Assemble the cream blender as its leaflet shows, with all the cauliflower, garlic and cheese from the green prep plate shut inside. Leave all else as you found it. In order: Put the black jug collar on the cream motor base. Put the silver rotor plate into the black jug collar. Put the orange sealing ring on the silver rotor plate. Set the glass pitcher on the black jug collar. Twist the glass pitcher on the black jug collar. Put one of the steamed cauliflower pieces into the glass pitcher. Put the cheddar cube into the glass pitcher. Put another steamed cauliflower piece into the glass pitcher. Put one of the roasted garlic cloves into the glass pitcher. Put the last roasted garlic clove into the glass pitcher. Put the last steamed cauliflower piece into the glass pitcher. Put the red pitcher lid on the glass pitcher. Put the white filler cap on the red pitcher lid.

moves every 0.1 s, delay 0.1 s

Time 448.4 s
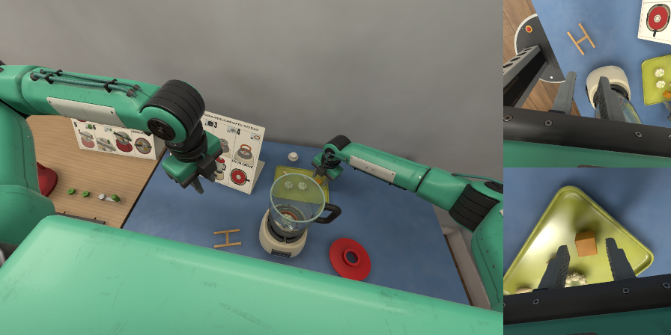C554 R573685365500600500563500422047e623597294 L472603313502600500559499580028e381552331 E512554

R498510499
R499508499
R499506499
R500503499
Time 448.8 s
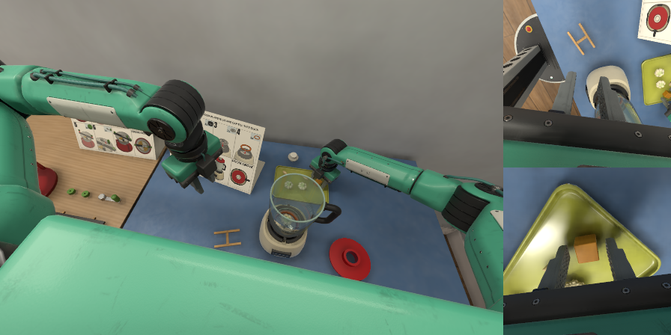C554 R573690365500600500563500422047e622599294 L472603313502600500559499580028e381552331 E512554

hold
hold
R500499499500501500497
hold
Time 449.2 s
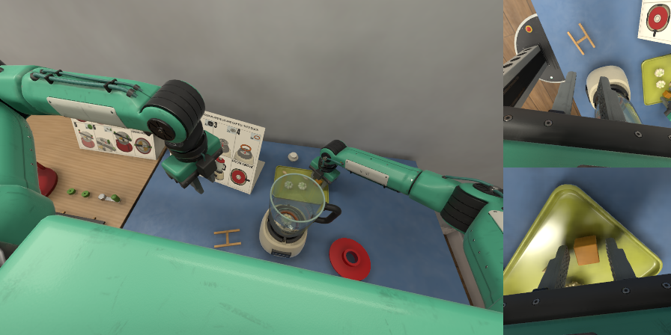C554 R573690366500600500562500422044e622599294 L472603313502600500559499580028e381552331 E512554

R500499499500500500497
hold
R500499499500500500497
hold
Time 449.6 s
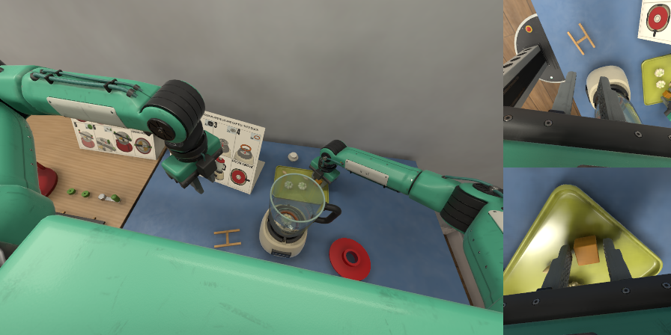C554 R573690365500600500562500422038e622599294 L472603313502600500559499580028e381552331 E512554

R500499499500500500497
hold
R500499499500500500497
hold
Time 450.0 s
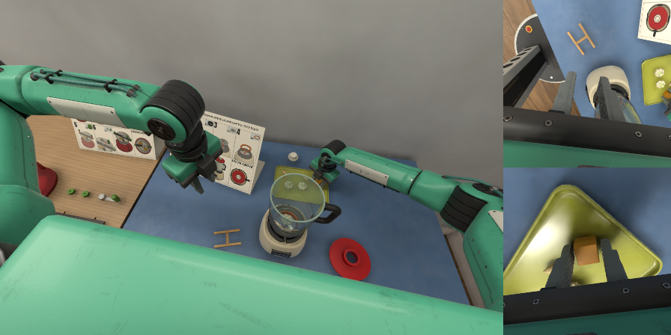C554 R573690365500600500562499422032e621599294 L472603313502600500559499580028e381552331 E512554

R500499499500500500497
hold
R500499499501500500497
hold
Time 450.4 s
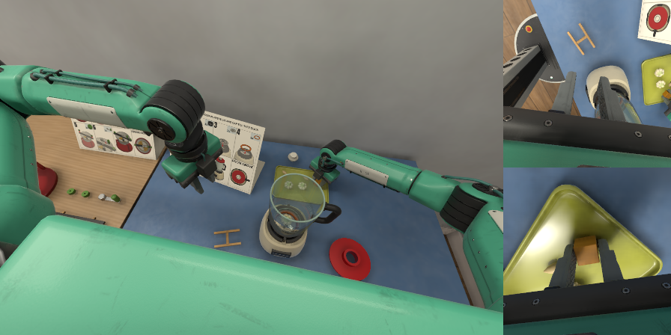C554 R573690366500600500562500422026e622599294 L472603313502600500559499580028e381552331 E512554

R500499499500500500497
hold
R500499499500500500497
hold
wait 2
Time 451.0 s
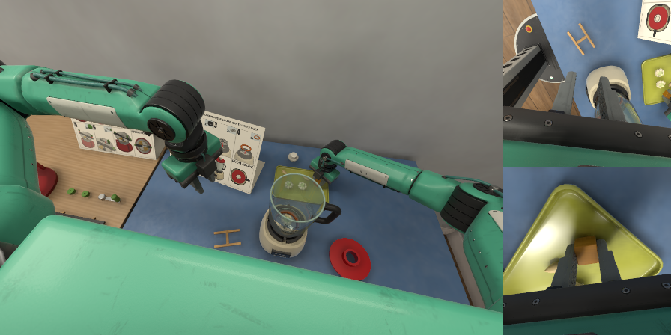C554 R573690365500600500562500422025e622599294 L472603313502600500559499580028e381552331 E512554

R500492499
R501485499
R501477500
R500471499
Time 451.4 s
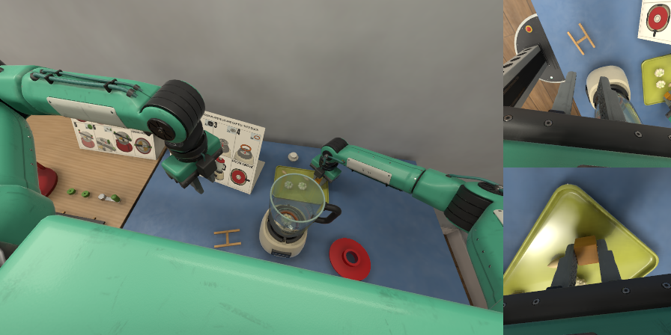C554 R573683366500600500562500422025e624596294 L472603313502600500559499580028e381552331 E512554

R499462500
R500456499
R501449499
R501446498
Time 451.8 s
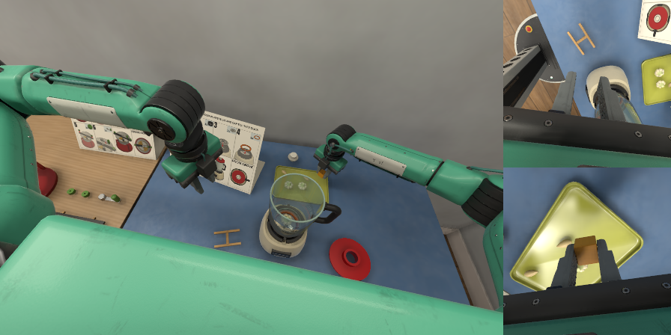C554 R573666366500600500562500422025e628588294 L472603313502600500559499580028e381552331 E512554

R500445499
R498446500
R499446500
R500446499
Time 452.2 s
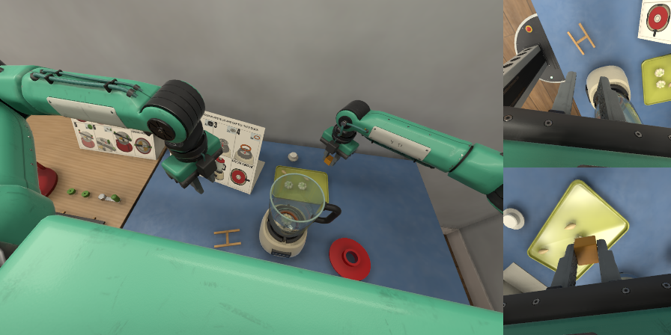C554 R573640366500600500562500422025e632578294 L472603313502600500559499580028e381552331 E512554

R500446498
R499447497
R495448493
R491450488
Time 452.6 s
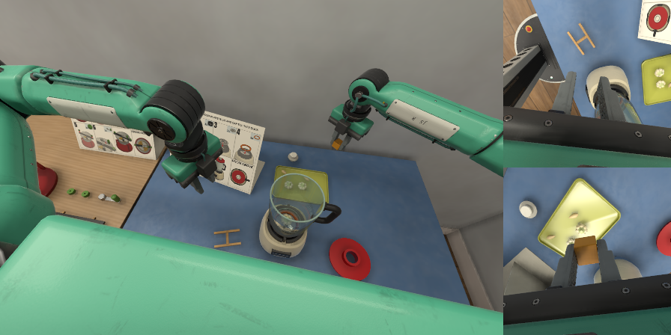C554 R571618364500600500562500422025e634568295 L472603313502600500559499580028e380552331 E512554

R486453481
R481459475
R476468469
R472476464500499500500e498488503
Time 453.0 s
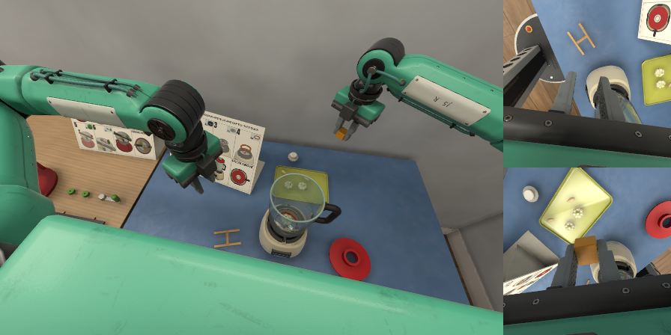C554 R563602353500600501562500422025e635561295 L472603313502600500559499580028e381552332 E512554

R468485460
R466491458
R466498457499500501500
R466502456
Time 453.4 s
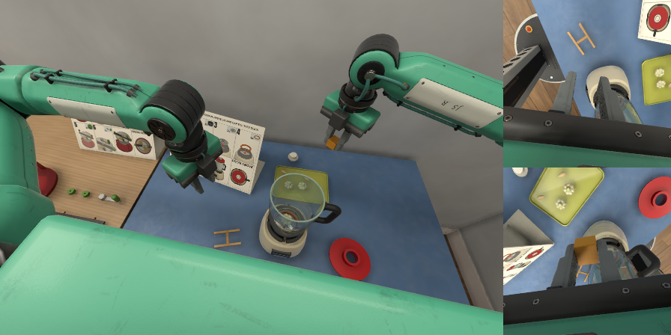C554 R549599335500600501563500422025e633559297 L472603313502600500559499580028e381552332 E512554

R467503456
R467502456
R467503456
R468508459
